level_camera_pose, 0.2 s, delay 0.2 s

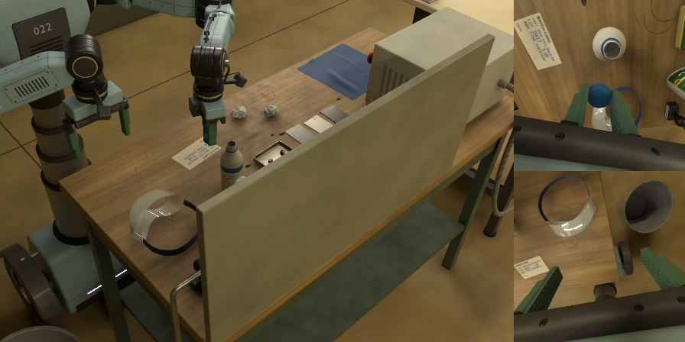R -320 821 968, 0 100 0, -75 0 -66, 110. L -98 913 1101, -2 100 -1, 34 0 -94, 28. Camera 1108, 1 68 73, 100 -2 0
R420705492500600500425500434110 L476728525498600499534500406028

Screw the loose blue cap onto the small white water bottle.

L487723529498600499534500406000
